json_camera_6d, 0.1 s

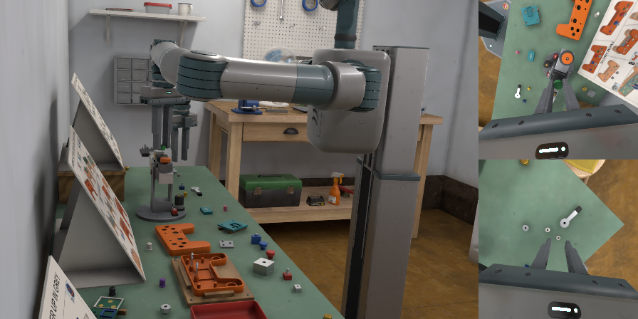R -224 -6 1891, -6 97 22, 68 -12 72, 36. L -223 -44 1450, -6 97 22, -68 12 -72, 23. Base. Camera 503, 6 -97 -22
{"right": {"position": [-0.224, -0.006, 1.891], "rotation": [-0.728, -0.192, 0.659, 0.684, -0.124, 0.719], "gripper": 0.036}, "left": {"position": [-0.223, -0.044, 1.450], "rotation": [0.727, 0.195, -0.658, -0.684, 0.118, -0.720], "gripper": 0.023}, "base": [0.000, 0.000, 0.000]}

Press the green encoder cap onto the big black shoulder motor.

{"right": {"position": [-0.224, -0.006, 1.891], "rotation": [-0.728, -0.192, 0.659, 0.684, -0.124, 0.719], "gripper": 0.036}, "left": {"position": [-0.223, -0.039, 1.451], "rotation": [0.727, 0.191, -0.659, -0.684, 0.125, -0.719], "gripper": 0.000}, "base": [0.000, 0.000, 0.000]}
